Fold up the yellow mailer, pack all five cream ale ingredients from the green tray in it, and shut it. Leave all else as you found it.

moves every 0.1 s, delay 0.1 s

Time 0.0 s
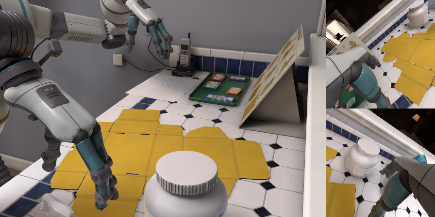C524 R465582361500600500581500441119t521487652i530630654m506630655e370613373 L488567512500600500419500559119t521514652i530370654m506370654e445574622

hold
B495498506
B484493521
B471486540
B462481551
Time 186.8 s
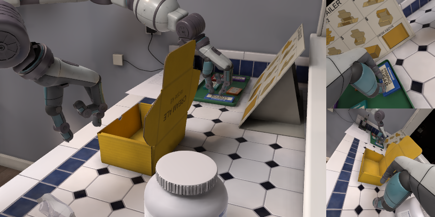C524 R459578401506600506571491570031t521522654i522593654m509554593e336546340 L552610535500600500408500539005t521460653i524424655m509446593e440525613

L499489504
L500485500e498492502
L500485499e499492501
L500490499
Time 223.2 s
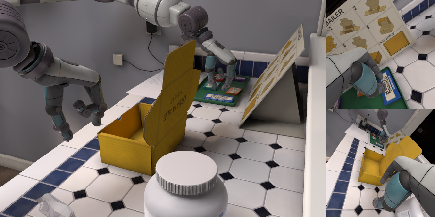C524 R460578400506600506571492570031t521522654i522593654m509554593e336546340 L554604529500600500408499539005t521460653i524424655m509446593e443523609

hold
hold
hold
L500505501
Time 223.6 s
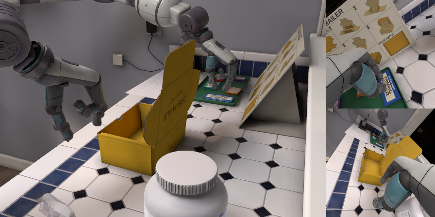C524 R459578401506600506571492570031t521522654i522593654m509554593e336546340 L554603529500600500408500539005t521460653i524424655m509446593e443523609

L500508502
L500510503
L500508503
L500508502
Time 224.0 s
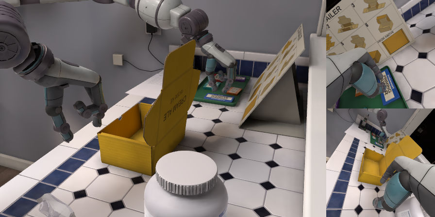C524 R459578400506600506571492570031t521522654i522593654m509554593e336546340 L554607530500600500408500539005t521460653i524424655m509446593e442524609

L500507501
L500507500
L500506500e502500498
L498503504e499497502
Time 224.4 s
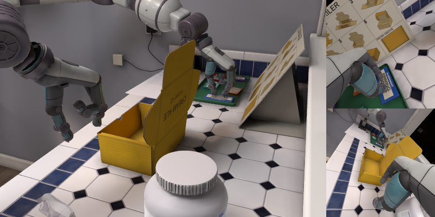C524 R459578400506600506571492570031t521522654i522593654m509554593e336546340 L554610530500600500408500539005t521460653i524424655m509446593e443525608

L496502508
L496501511
L496501511
L495501511
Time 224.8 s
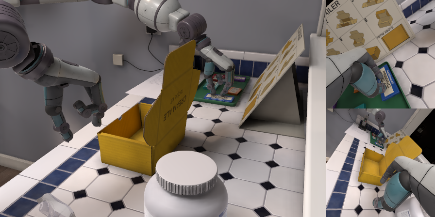C524 R459578400506600506571491570031t521522654i522593654m509554593e336546340 L553610533500600500408500539005t521460653i524424655m509446593e441524611

L495500509
L497495507
L500488503
L501483500
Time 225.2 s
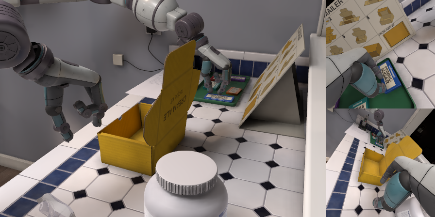C524 R459578401506600506571492570031t521522654i522593654m509554593e336546340 L551609537500600500408500538005t521460653i524424655m509446593e439524614

L500484499
L499491500
hold
hold
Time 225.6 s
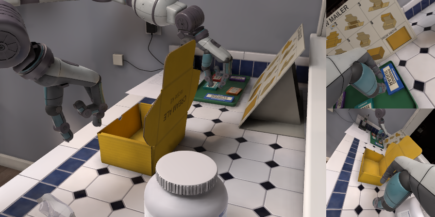C524 R459578400506600506571492570031t521522654i522593654m509554593e336546340 L551603537500600500408500539005t521460653i524424655m509446593e438523615

hold
hold
L505500485
L509500473
L507500477e511496483
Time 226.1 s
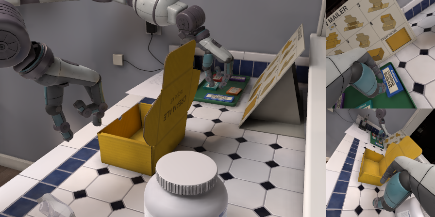C524 R459578401506600506571492570031t521522654i522593654m509554593e336546340 L553603531500600500408500539005t521460653i524424655m509446593e441523611

L503501492
L500499500500499500500
hold
hold
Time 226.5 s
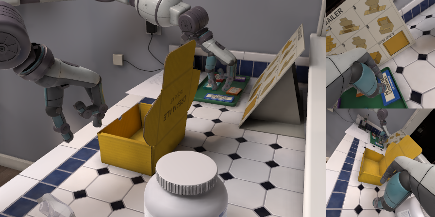C524 R459578401506600506571492570031t521522654i522593654m509554593e336546340 L554603529499600500407499538005t521460653i524424655m509446593e442522609

hold
hold
L501501499
L501500499
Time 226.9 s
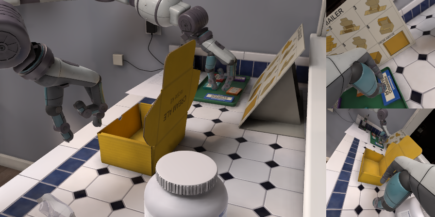C524 R459578400506600506571492570031t521522654i522593654m509554593e336545340 L554603529500600500407499538005t521460653i524424655m509446593e442522609

hold
L500500500
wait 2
L500504500
L501508501500501500500
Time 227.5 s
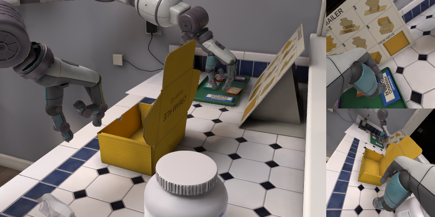C524 R459578400506600506571492570031t521522654i522593654m509554593e336545340 L554604529500600500407500538005t521460653i524424655m509446593e443522608

L501510502
L501509502
L500508501
L500507500
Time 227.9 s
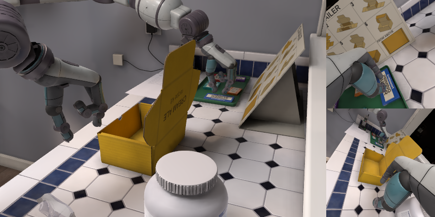C524 R459578401506600506571492570031t521522654i522593654m509554593e336545340 L554608530499600500408499539005t521460653i524424655m509446593e443524608

L500506500
L500506501
L498504504
L496502508
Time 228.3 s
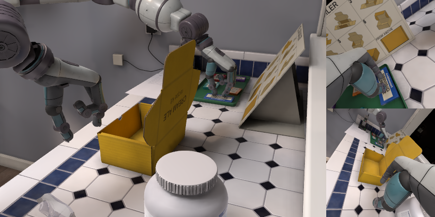C524 R459578400506600506571492570031t521522654i522593654m509554593e336545340 L554610530500600500408500539005t521460653i524424655m509446593e443525608

L496501511
L496501512
L496501512
L496500510
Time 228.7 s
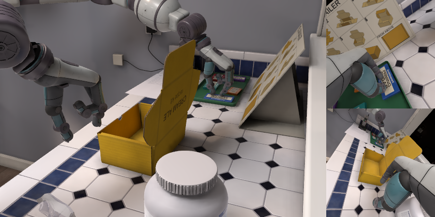C524 R459578401506600506571492570031t521522654i522593654m509554593e336545340 L552610535500600500408500539005t521460653i524424655m509446593e440525612

L497495506
L499488502
L501484500
L501485500e499492501
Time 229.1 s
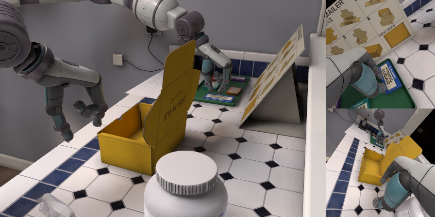C524 R459578401506600506571492570031t521522654i522593654m509554593e336545340 L552606536500600500408500539005t521460653i524424655m509446593e439524614

L500491500
hold
hold
hold
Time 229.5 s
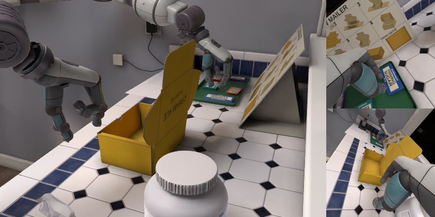C524 R459578401506600506571492570031t521522654i522593654m509554593e336546340 L552604536500600500408499539005t521460653i524424655m509446593e439522614

hold
hold
L500499500
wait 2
L500500501
hold
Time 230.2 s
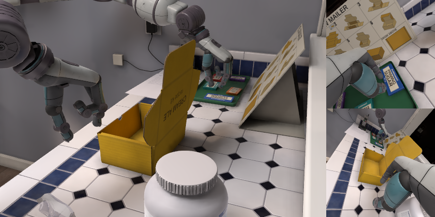C524 R459578400506600506571492570031t521522654i522593654m509554593e336546340 L552603536500600500408499539005t521460653i524424655m509446593e439522614

hold
L504500486
L509500474500499500500
L507501478
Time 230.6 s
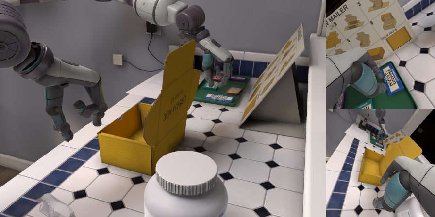C524 R459578401506600506571492570031t521522654i522593654m509554593e336546340 L553603533500600500408500539005t521460653i524424655m509446593e442522610

L503501491
hold
hold
hold
